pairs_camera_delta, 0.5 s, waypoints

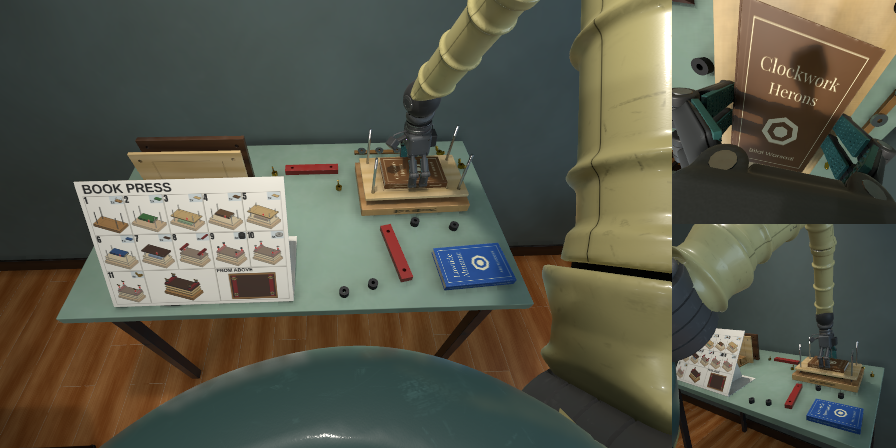R 222 -153 940, 9 62 78, -5 -78 62, 112. Head -14 52. Camera 722, 0 -62 -78

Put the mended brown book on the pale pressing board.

position x=-3 y=+0 z=-1 rotation rx=-1.1 ry=-13.4 rz=+10.4
